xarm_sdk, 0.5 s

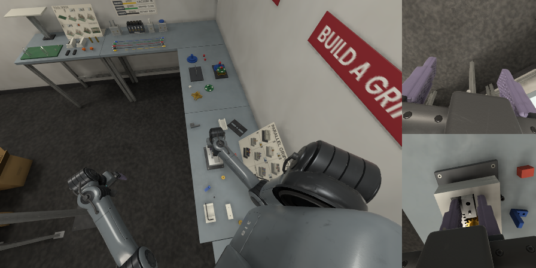R 346 -359 950, 0 0 -100, -67 -74 0, 27. L 587 173 1076, 0 0 -100, 0 -100 0, 94. Base. Camera 200 -49 1811, 29 -35 -89, -77 -64 0
right.set_servo_cartesian([346.3, -358.8, 950.2, -180.0, -0.3, -42.0])
right.set_gripper_position(240)
left.set_servo_cartesian([587.0, 173.3, 1075.9, -180.0, 0.0, 0.0])
left.set_gripper_position(850)
base.move(0.0, 0.0, 0.0)

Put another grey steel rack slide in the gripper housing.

right.set_servo_cartesian([362.4, -362.7, 976.3, -179.9, -0.3, -36.2])
left.set_servo_cartesian([587.2, 173.2, 1076.2, -180.0, 0.0, 0.0])
base.move(-0.1, 0.0, 0.0)
